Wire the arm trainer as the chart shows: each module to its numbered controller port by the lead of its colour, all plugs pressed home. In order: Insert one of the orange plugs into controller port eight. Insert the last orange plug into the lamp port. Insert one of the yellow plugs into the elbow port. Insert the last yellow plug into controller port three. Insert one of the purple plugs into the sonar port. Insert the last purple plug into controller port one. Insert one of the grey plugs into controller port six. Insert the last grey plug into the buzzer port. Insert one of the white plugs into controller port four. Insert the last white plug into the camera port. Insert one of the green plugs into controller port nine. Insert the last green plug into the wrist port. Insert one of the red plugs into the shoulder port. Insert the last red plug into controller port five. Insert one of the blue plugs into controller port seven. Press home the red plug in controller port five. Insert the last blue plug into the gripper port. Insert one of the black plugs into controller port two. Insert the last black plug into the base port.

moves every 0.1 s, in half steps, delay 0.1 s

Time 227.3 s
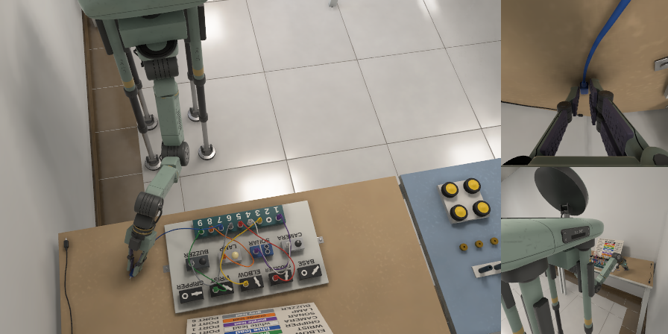C566 R430874322476573436592497462014e456885431

hold
hold
hold
hold
R502480500501504494500
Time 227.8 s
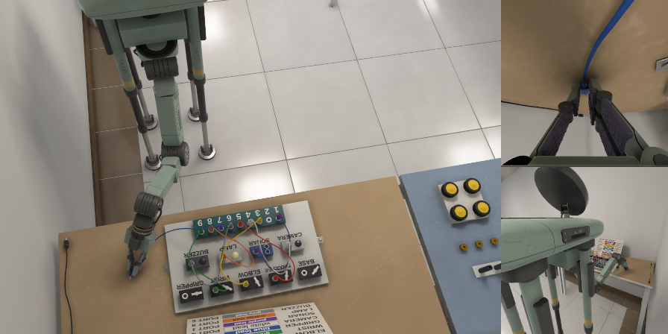C566 R430874322476573436592497462013e456885431

R506460501500512488500
R514446502499520480500
R520446505498528471500
R523448505497534463500
R524450503496540457500
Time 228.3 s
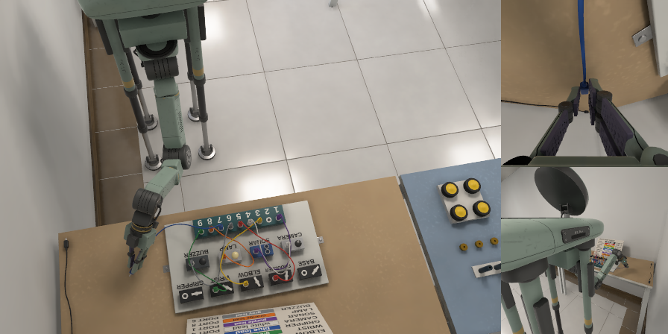C566 R432864322478576439585484450013e459880424

R526454504496542457500e555452465
R525454506498542457500e579442469
R527454506498542457500e593432473
R528454504498544457500e596422477
R528456502496544457500e595414483
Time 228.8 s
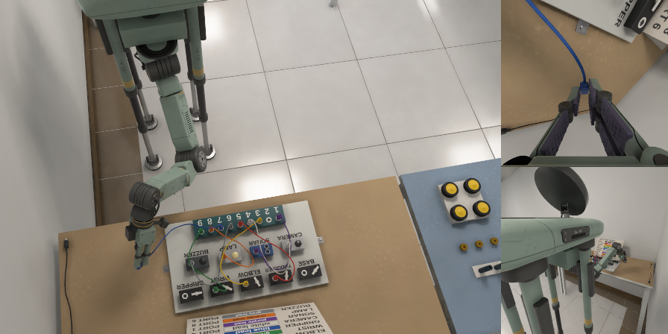C566 R439851324487581443547454425013e475866416

R528458500496542457500e592404489
R531462496496542455500e588396494
R534464489498544455500e579392501
R537470481498544457500e554410502
R540474475496544457500
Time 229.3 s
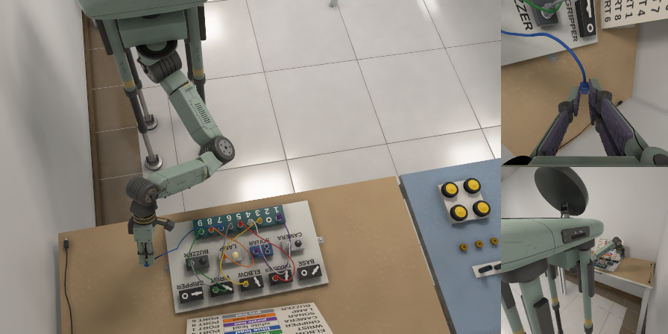C566 R447841323499582443494443418013e499840413

R538480471496542457500
R538482471496542457500
R538486471496542457500
R538496473494542457500
R538510477494542455500
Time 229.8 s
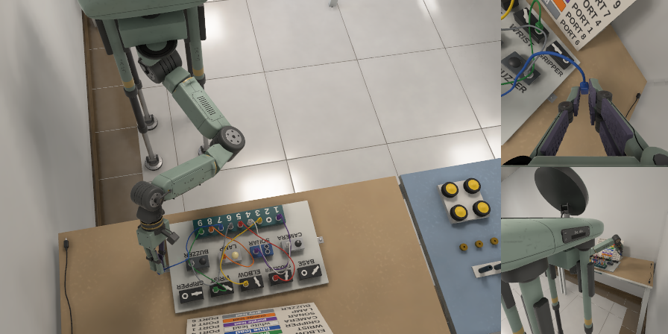C566 R457835316508579440442454432013e506826414

R535520481496542457500
R535528481496542457500
R535534481496542457500
R531540478497538461500
R528544474496530469500
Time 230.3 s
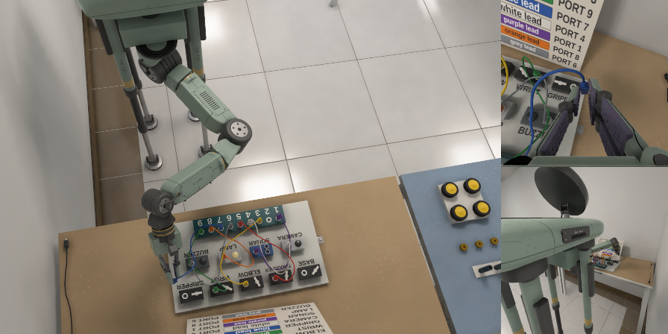C566 R467841310514572432408484464013e512823419

R520544473497520479500
R514538476498512488500
R507524483499506494500
R501510492500504498500
hold
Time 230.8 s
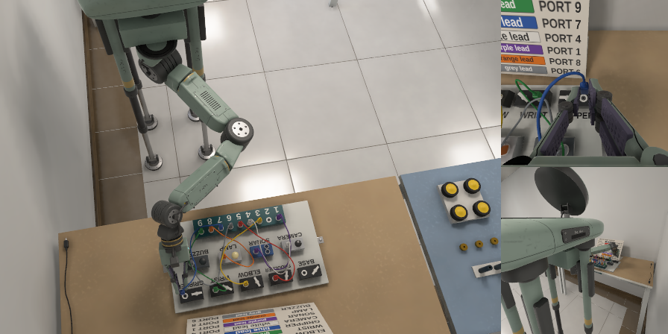C566 R472851303515568428402501481013e513826421

R502500500500500500500
hold
hold
R500526500
R502548498500500502500
